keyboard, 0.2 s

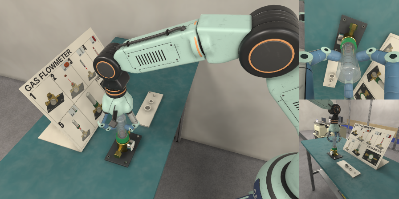R -95 573 472, -1 100 0, -86 -1 51, 32, tips 0 -25 132, 20 11 133, -21 11 132. Camera 704, 0 69 72, 100 0 0

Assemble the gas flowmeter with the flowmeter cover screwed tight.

> e8 x15
